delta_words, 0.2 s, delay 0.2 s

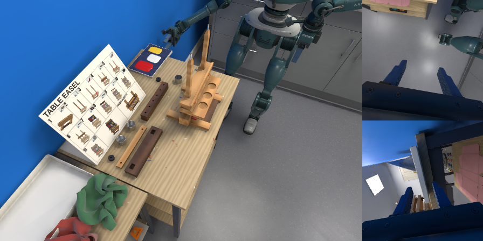R -81 914 1187, -43 0 -90, 0 100 0, 44. L 498 657 805, 0 100 -1, 49 1 87, 70. Base. Camera 921, 1 82 57, 100 -1 0

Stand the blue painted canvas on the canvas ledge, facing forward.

R left 15 up 1 near 29 tipaway 0 close 16 L right 0 tipaway 0 B500500500
